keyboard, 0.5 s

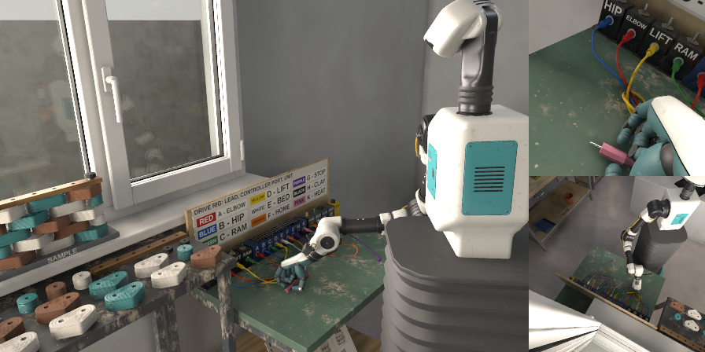R 49 784 1226, -14 96 -23, -85 0 53, 11, tips 17 28 106, 17 66 108, 7 43 74, -10 40 66, -22 39 59. Base. Camera 783, -1 30 95, 100 4 0

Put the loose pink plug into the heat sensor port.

> a1 f3 x7 thumb 0 6 -1 index 0 -5 0
